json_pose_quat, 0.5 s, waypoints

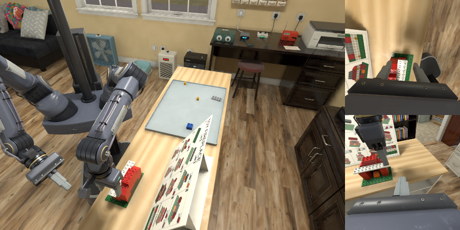R 578 -46 127, 61 59 -53, 69 -72 0, 0. L 625 95 110, 0 0 -100, -58 -82 0, 59. Base. Camera 1012 210 765, -72 22 -66, 29 96 0
{"right": {"position": [0.578, -0.046, 0.127], "rotation": [0.182, -0.811, -0.327, -0.450], "gripper": 0.000}, "left": {"position": [0.625, 0.095, 0.110], "rotation": [0.000, 0.953, -0.302, 0.002], "gripper": 0.059}, "base": [0.000, 0.000, 0.000]}

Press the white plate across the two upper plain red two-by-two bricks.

{"right": {"gripper": 0.001}, "left": {"position": [0.611, 0.101, 0.130], "rotation": [0.000, 0.988, -0.153, 0.001], "gripper": 0.069}}
